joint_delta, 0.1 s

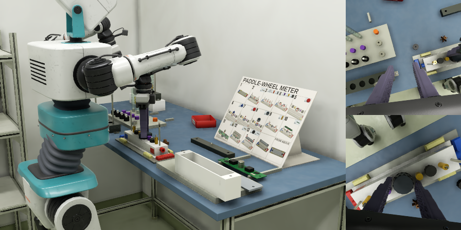R joints 102 4 -108 102 -81 71 -49, 353 44 69, 0 0 -100, 60 80 0, 54. L joints 103 72 -72 134 99 -97 53, 373 262 249, 33 -6 -94, -18 -98 0, 44. Torso joints 385. Base. Camera -457 -1385 550, 54 81 -24, 83 -55 -1

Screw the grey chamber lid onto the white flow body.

R499500501499500501486487
